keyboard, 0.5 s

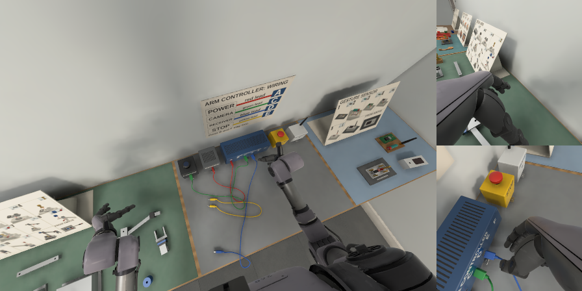R 248 770 274, -66 73 19, 74 60 30, 24, tips 15 27 124, 22 67 125, 5 66 125, -11 40 66, -27 38 59. L -416 663 22, 11 79 60, 99 -15 2, 96, tips 15 12 123, 26 -105 124, 5 -106 125, -16 -106 122, -40 -102 103. Base. Head -18 65. Camera 1656, 0 91 42, 100 0 0

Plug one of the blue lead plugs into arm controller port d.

R> d1 r8 s10 i6 e4 l8
